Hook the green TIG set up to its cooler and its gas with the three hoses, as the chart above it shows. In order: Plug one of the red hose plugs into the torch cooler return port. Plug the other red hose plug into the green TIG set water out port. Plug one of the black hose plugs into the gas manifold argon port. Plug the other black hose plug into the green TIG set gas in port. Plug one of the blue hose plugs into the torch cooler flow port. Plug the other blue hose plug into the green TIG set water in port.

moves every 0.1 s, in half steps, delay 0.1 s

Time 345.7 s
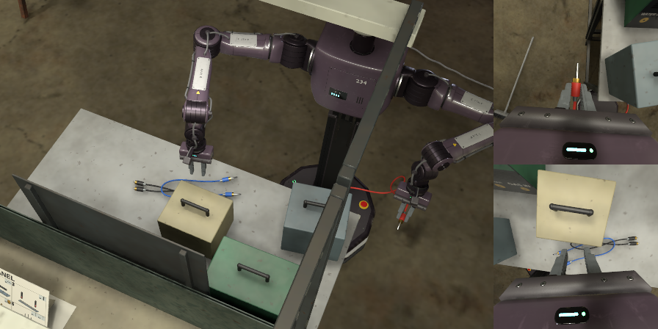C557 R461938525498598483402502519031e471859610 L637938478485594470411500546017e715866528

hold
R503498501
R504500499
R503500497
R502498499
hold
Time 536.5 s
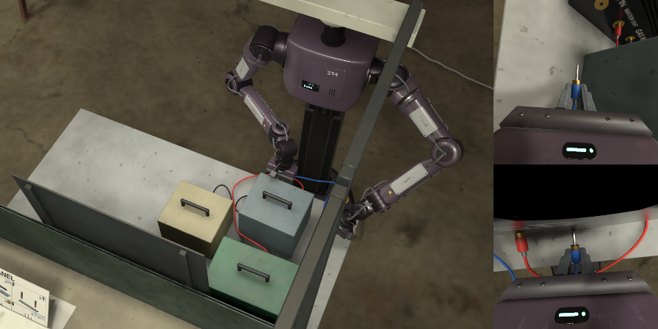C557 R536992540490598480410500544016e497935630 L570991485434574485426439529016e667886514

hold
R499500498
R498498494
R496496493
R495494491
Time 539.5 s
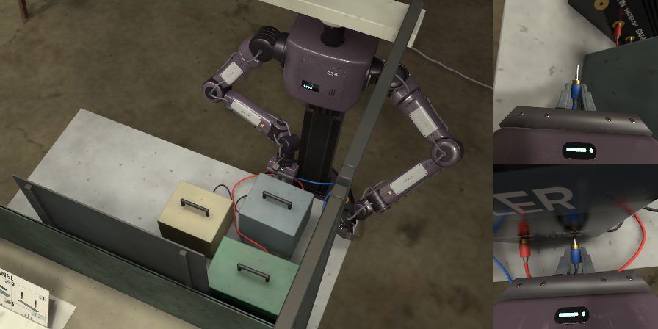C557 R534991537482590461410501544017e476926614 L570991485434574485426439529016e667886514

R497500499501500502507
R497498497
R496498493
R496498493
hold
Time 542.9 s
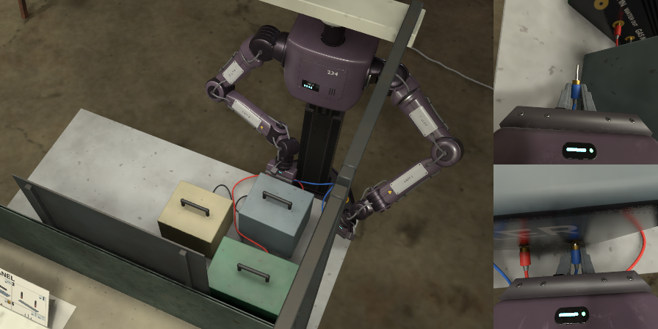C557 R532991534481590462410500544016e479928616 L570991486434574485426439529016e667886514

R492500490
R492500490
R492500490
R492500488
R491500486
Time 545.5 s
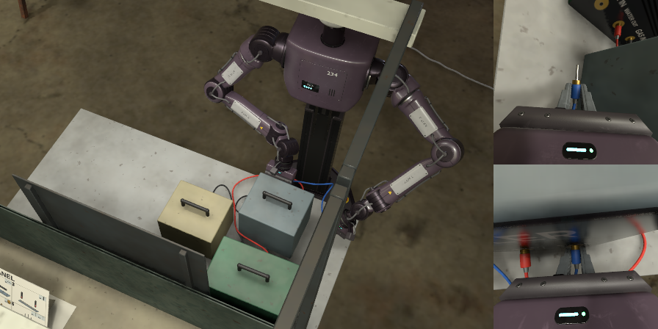C557 R532992533481590460410501544016e478927615 L570991485434574485426439529016e668886514

R505480513
R506462517 L498498501
R502448518 L494498494501500502500
R493442515502500499500 L491500486501502504500
R475446515 L488500483501502504500
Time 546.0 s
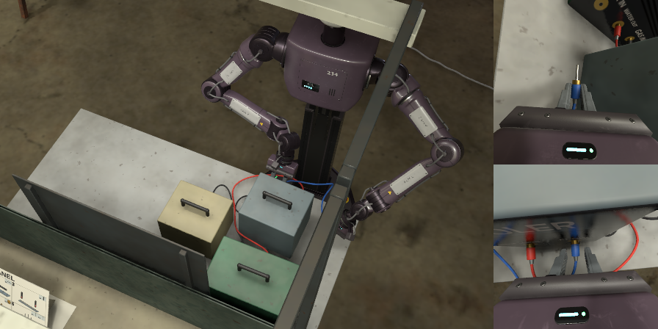C557 R533983537481590461410500544033e474924614 L569991484433573486427438529016e666887514

R462454517502500499500 L485498480502502506500
R445458525504500499500 L481496477502502506500
R434462531 L480496477502502506500
R430464530502500499500 L480498479502502506500
R429464527 L480498479502502506500
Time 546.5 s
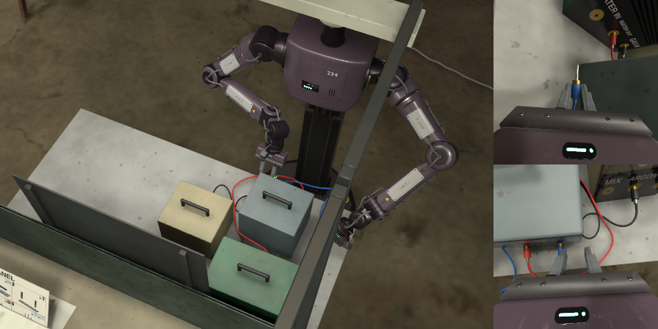C557 R519970542483591463410501544033e479923638 L565991478429570489431434529016e662889511

R431466521501500502500 L480498479503502508500
R434468516 L482498479503502508500
R435470514 L482500479502502506500
R436470511 L480500479502502506500
R436472509497502503500 L481500481502502506500e471508491
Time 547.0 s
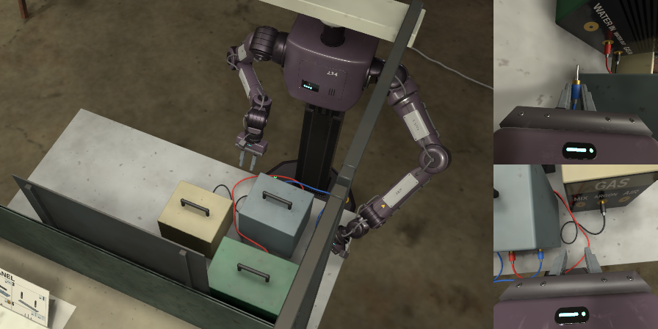C557 R501961547483592464410500543033e509928654 L559991471425565492435429529016e656892510

R433474508 L479500482502502506500
R432474506 L478498480
R432472504498500501500 L478498480501498502500
R432470504 L476498479
R434472506 L475498481500498500500
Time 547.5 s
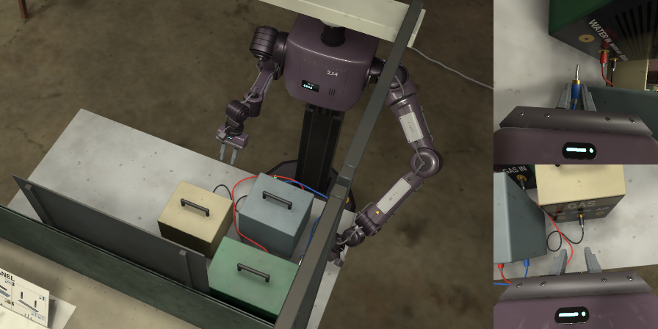C557 R482954549482591463410500544033e535935640 L553992465422563493438427528016e649895508

R432476504498500501500 L473494482498498501500
R433480502 L476494485499498503500
R447484499 L483496489
R462486500 L487496494500498500500
R482492502 L495496498
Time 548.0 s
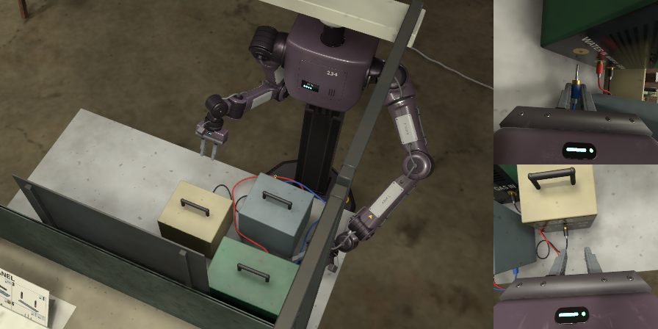C557 R466948549482591462410500543033e534939623 L547991461422562492439426527016e644896507

hold
R501498502
R501498502498500501500
hold
hold
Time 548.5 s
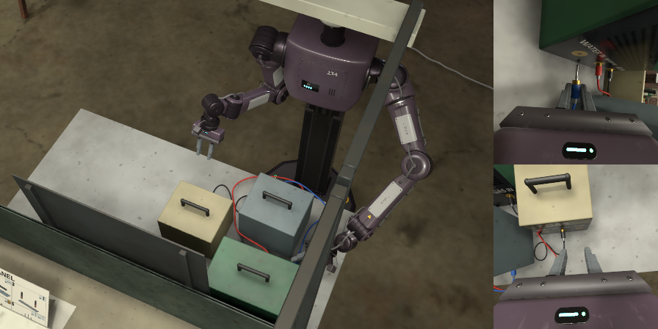C557 R464948549482590461410500543033e534939622 L547991460422562491438426527016e644896507

L496498499
L490498495
L489498493
L493498492
L492500490
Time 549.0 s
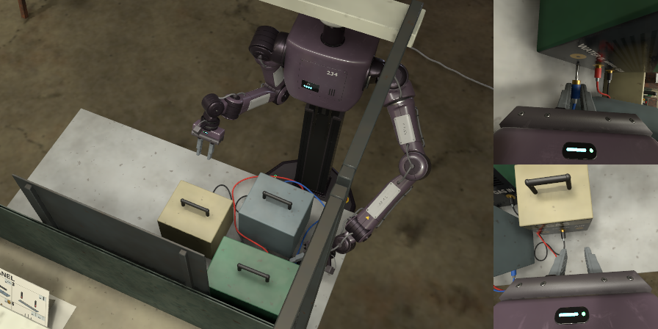C557 R464948549481590461410500544033e534939622 L545991459422562491438426527016e642897507

R501500502 L490500491
L493498498
hold
hold
hold
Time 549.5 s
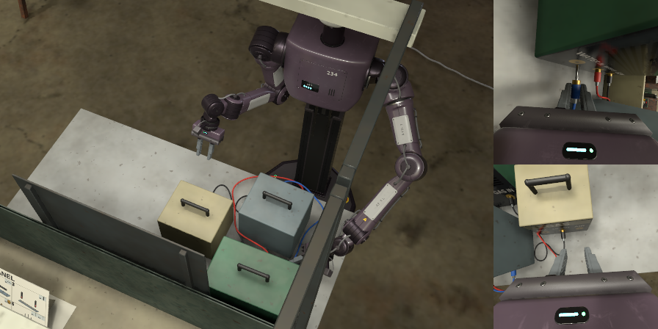C557 R464948549482590461410500544033e535939622 L544991457422562491438426527016e640897507

L500498500
L501500497
L501500497
L499500498
L497498497
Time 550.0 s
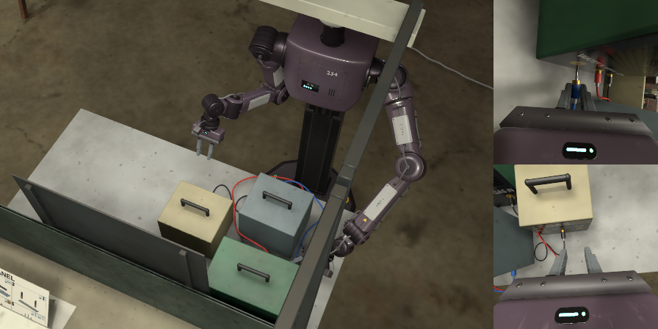C557 R464948549482590461410500544033e535939622 L544991456422562491438426527016e639898507

L496498495
L496496493
L496498493
L496498493
L496498495
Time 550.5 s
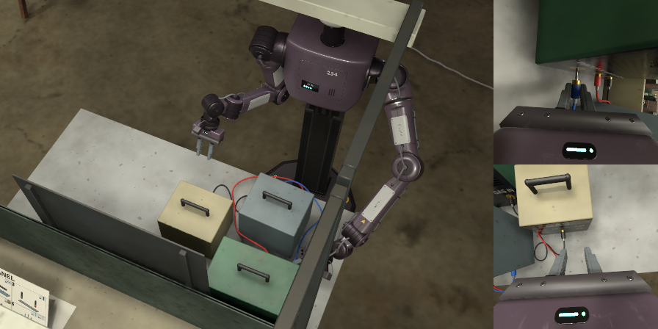C557 R464948549481590461410500544033e535939622 L542991454422562491438426527016e636898506

L496498495
L496500493
hold
L497500497
hold
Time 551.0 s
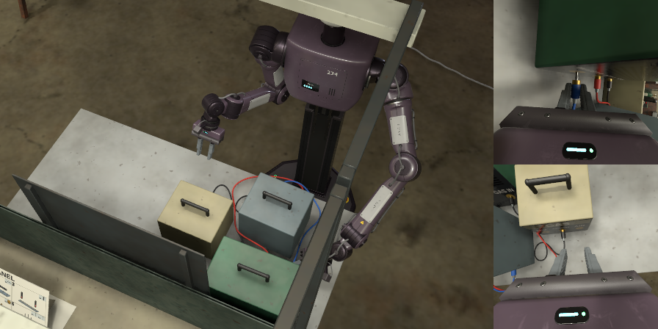C557 R464948549481590461410500544033e534939622 L542991452422562491438426527016e635899506

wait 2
L498500501
L497500499
L497498497
L498498494500500500500
L498498494
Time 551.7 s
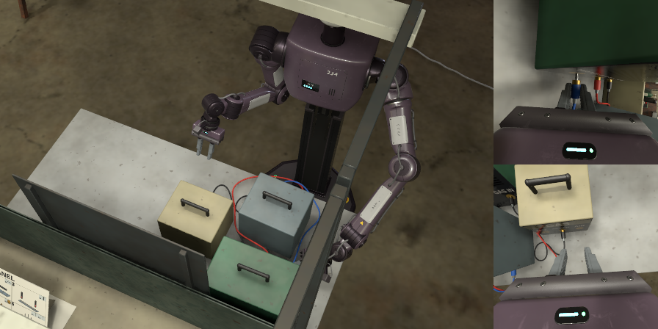C557 R464948549481590461410500544033e534939622 L542991452422562492438426527016e634899506

L496498495
L496498493
L495498491
L494500489
L494500487
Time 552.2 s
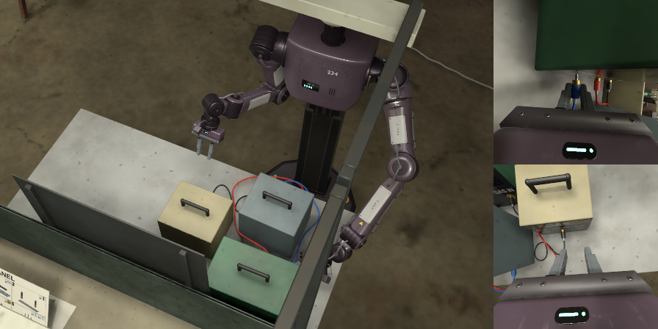C557 R465948549481590461410500544033e534939622 L542991451422562492439426527016e633899507

L494498487
L494498487
L492498488
L492498490
L493498492
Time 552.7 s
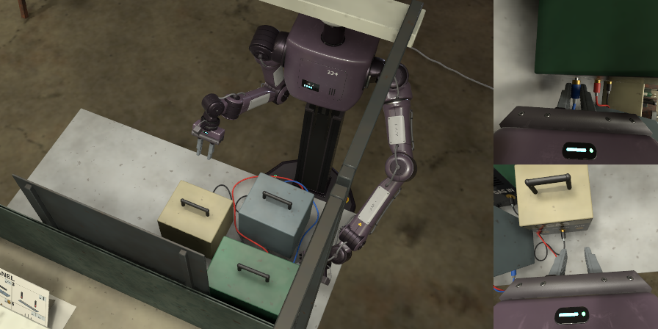C557 R465948549481590461410500543033e534939622 L541991450422562492438426527016e631900507

L493498492
L493498492
L492498490
L492498490
L492498488
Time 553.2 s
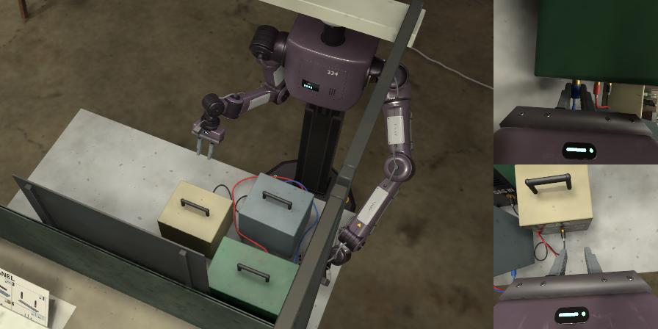C557 R465948549481590461410500544033e534939622 L541991449422562492438426527016e629900507

L491498486
L490498484
hold
L490498482
hold
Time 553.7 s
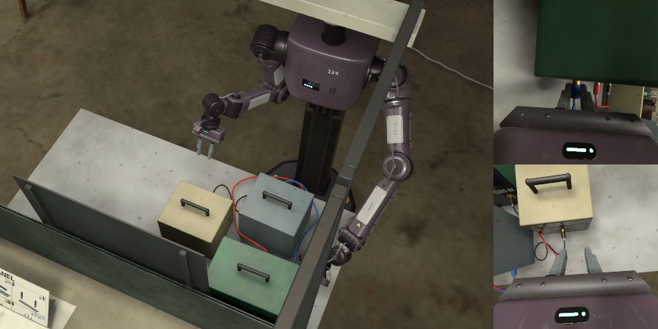C557 R465948549481590461410500543033e534939622 L541991449422562493439426527016e628900507

hold
L492498488
L493498492
L494496496
L496496499
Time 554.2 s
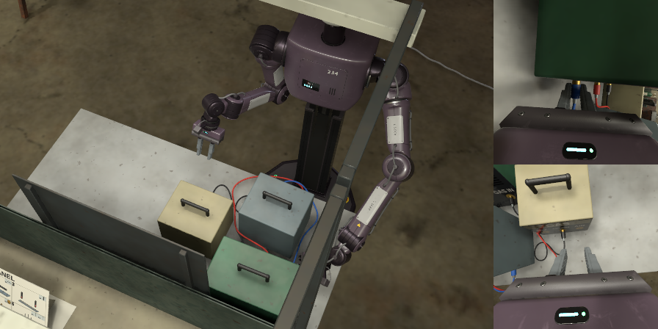C557 R464948549481590461410500544033e534939622 L541991449422562493438426527016e630900506

L497496503
L498496505
hold
L499496504
hold
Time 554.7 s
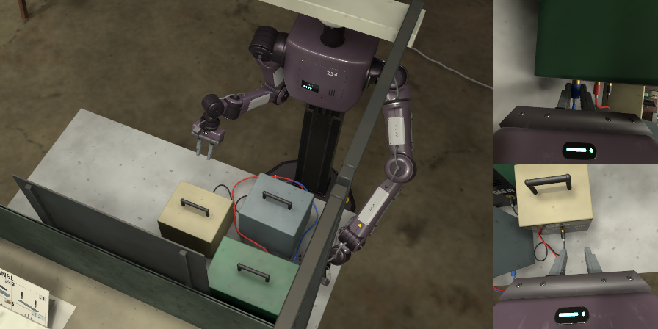C557 R464948549481590461410500544033e534939622 L540991449422562492438426527016e631899506

hold
L500496506e495496498
L501496508
hold
hold
hold
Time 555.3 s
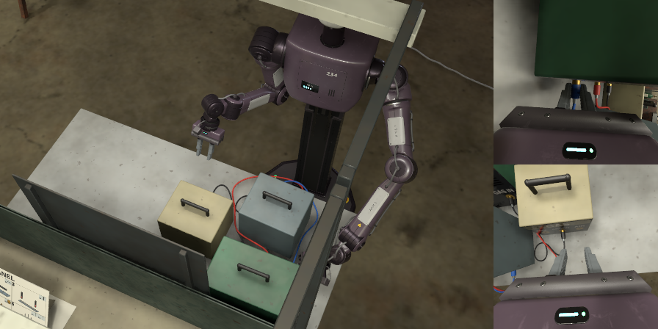C557 R464948549481590461410500544033e535939622 L540991449422562491438426527016e632899506

L501496508500502500518
L500496506
hold
L504496505
L517488507
L534474512
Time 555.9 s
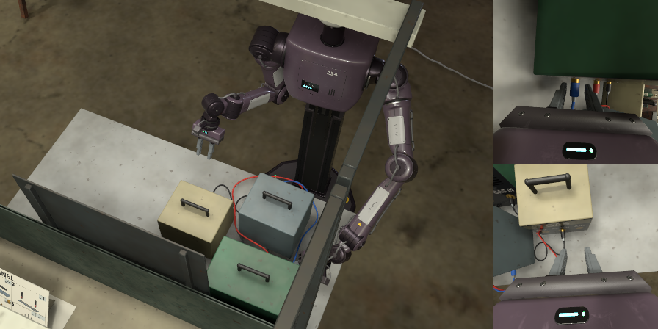C557 R464948549482590461410500544033e535939622 L542990450422562492438426527034e633898506

L549464515498502501500
L556460517497506499500
L559460518494516494500
L556462515489524491500
L551466514488528489500
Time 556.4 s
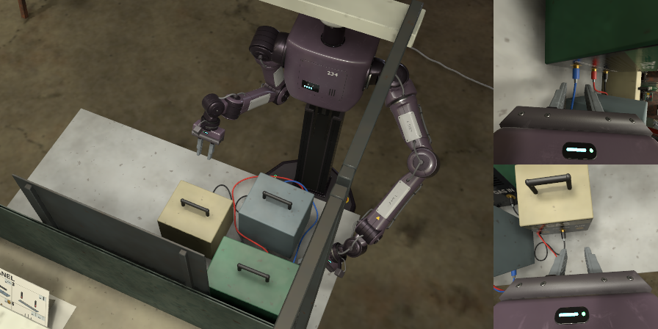C557 R465948549481590461410500544033e534939622 L556980454424565496439430537034e649887505

L549468513487530487500e512448492
L548466511487530487500
L548466511487530487500
L549466515487530487500
L550464517488530489500e518464502
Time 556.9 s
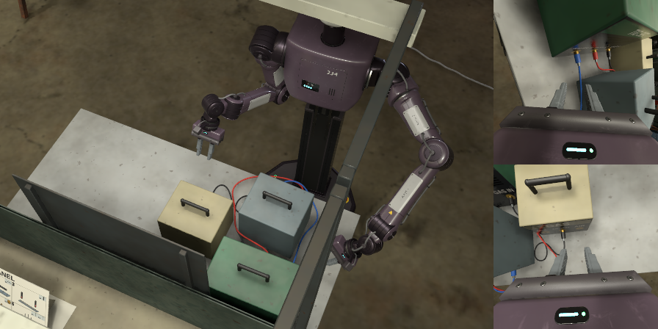C557 R464948549481590461410500544033e535939622 L570971457432573508446443562034e655873504

L552462516488528489500
L552462516485528488500e523470511
L550458517482526489500
L553458518478524491500e541474522
L553456518476524491500
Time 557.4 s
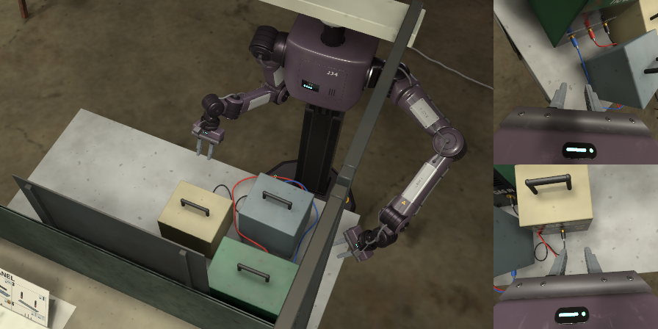C557 R464948549482590461410500544033e535939622 L584961461443581511459460582034e665864509

L551454520477524493500e546482531
L553452520478522493500
L556454517478522493500
L544460512483518493500e533496529
L529472511487512494500
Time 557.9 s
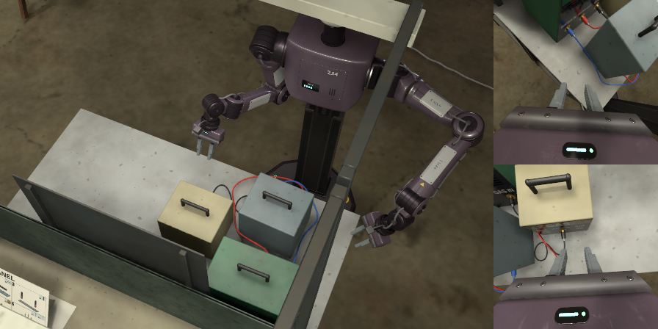C557 R465948549481590461410500544033e534939622 L599949465449586504475480595034e678860519

L513486508
L503494503
hold
L498498501500502500500
L499498503
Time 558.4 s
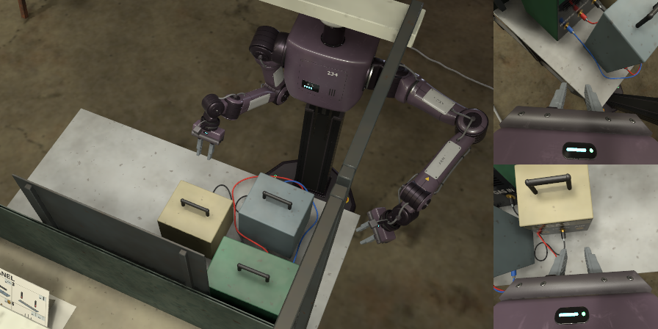C557 R464948549481590461410500544033e534940622 L601947466451587504477483596034e679860520

hold
hold
hold
L497498503
hold
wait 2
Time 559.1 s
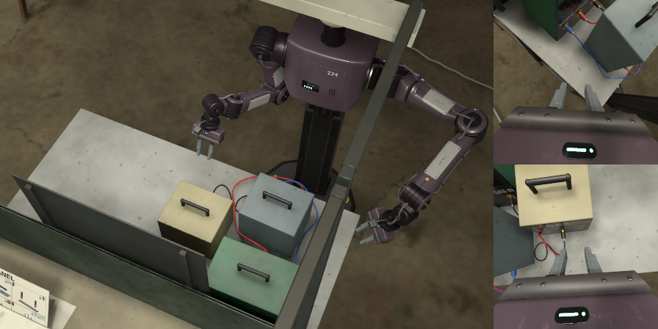C557 R465948549481590461410500544033e534940622 L600947466451587504478483596034e679860520

hold
hold
hold
hold
hold
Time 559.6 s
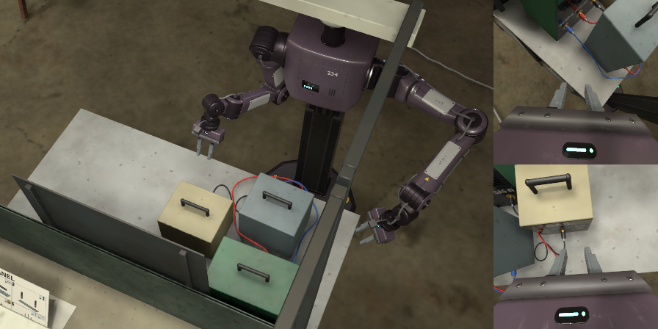C557 R465948549481590461410500544033e534940622 L600947466451587504478483596034e679860520

hold
hold
hold
hold
hold
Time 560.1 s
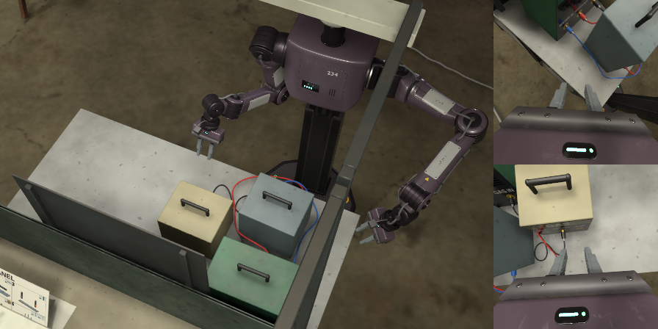C557 R465948549481590461410500544033e534940622 L600947466451587504478483596034e679860520

done
